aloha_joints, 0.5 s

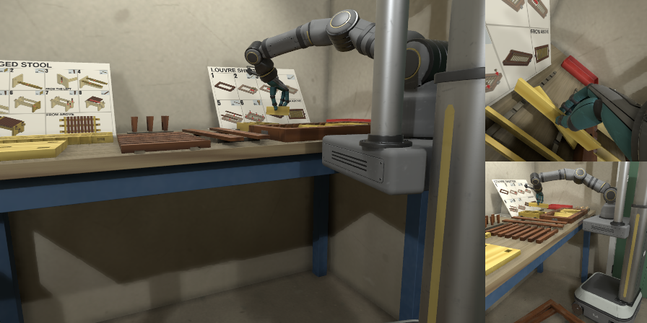R joints -15 57 41 52 -69 95 128, 573 202 891, 16 4 -99, 22 -98 -1, 2, tips 13 32 105, 18 46 106, 3 46 106. Torso joints 457. Base. Camera -605 500 893, 98 -13 -17, -14 -99 -2
[-0.259, 1.000, 0.717, 0.900, -1.200, 1.665, 2.237, 0.02, 0.013, 0.032, 0.105, 0.018, 0.046, 0.106, 0.003, 0.046, 0.106, 0.457, 0.000, 0.000, 0.000]

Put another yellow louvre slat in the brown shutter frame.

[0.221, 0.576, 0.898, 1.630, -0.927, 1.326, 2.333, 0.00, 0.014, 0.043, 0.101, 0.017, 0.040, 0.103, 0.003, 0.041, 0.104, 0.455, 0.000, 0.000, 0.000]
